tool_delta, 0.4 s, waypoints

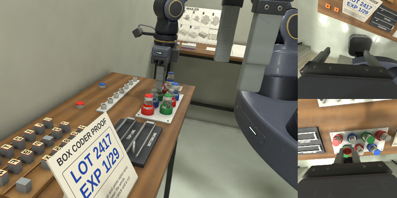R 58 257 751, 0 100 0, 27 0 96, 24. L 108 70 301, 0 100 0, 4 0 100, 110. Camera 353, 3 38 92, 100 -9 0

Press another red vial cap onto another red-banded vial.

R475544502500500500492 L500500500500500500500
